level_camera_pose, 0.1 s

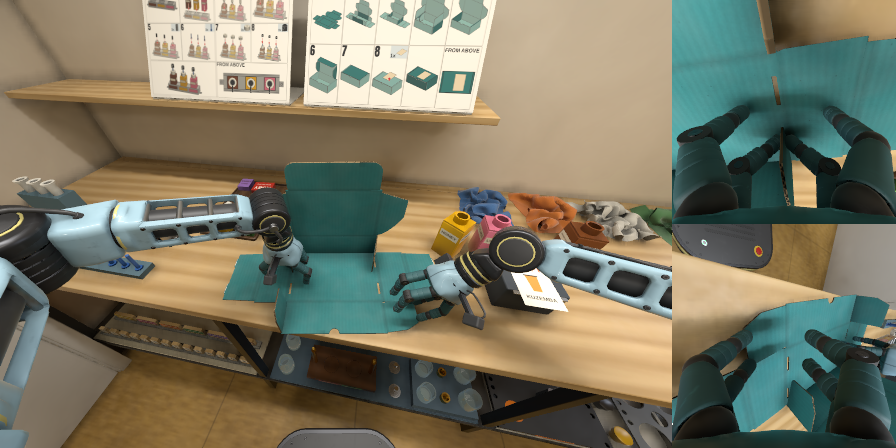R 149 446 233, -60 80 0, -80 -60 0, 53, tips 19 -40 131, 19 29 131, -19 29 131, -19 -40 131. L -117 478 336, 2 99 12, -99 0 14, 77, tips 19 49 131, 19 -44 131, -19 -7 130, -19 8 130. Base. Head 0 43. Camera 497, 0 68 73, 100 0 0
R537611308440580500420440500053t500500500i500500500m500500500r500500500 L471619334502599512401500514077t500500500i500500500m500500500r500500500 B500500500 E500500

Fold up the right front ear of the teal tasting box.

R534606309438579500421438500037t500508500i500498500m500499499r500510500 L470623334501599512401500514077t500500501i500499501m500508497r500490496
